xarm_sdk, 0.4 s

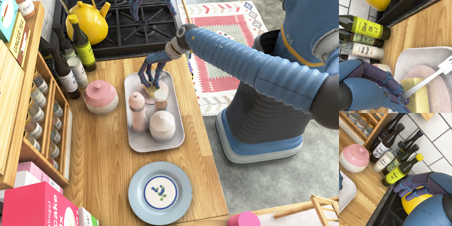R 718 6 1157, 0 0 -100, 100 0 0, 116, tips 15 -27 139, 23 111 142, 6 111 142, -11 111 137. L 748 170 968, 20 36 -91, -88 48 0, 10, tips 12 -30 144, 23 -47 140, 6 -62 142, -10 -62 137. Camera 800 808 1730, -9 -54 -83, -99 16 1
right.set_servo_cartesian([718.4, 5.6, 1156.8, -179.8, 0.1, 90.0])
right.set_gripper_position(850)
right.move_thumb(15.0, -27.0, 138.7)
right.move_index(23.0, 110.7, 142.2)
right.move_middle(6.1, 110.9, 142.1)
right.move_ring(-10.6, 111.5, 137.5)
left.set_servo_cartesian([748.5, 170.0, 967.9, -179.8, 24.4, -118.6])
left.set_gripper_position(71)
left.move_thumb(12.2, -29.5, 143.9)
left.move_index(22.6, -46.7, 140.3)
left.move_middle(5.7, -61.8, 141.9)
left.move_ring(-10.4, -62.2, 137.3)

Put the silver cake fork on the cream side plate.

right.set_servo_cartesian([718.3, 5.5, 1156.9, -179.9, 0.1, 89.9])
left.set_servo_cartesian([748.1, 168.3, 968.4, -179.8, 24.6, -118.7])
left.move_thumb(12.3, -29.2, 143.9)
left.move_index(22.3, -46.2, 140.6)
left.move_middle(5.6, -61.8, 141.9)
left.move_ring(-10.5, -62.3, 137.2)
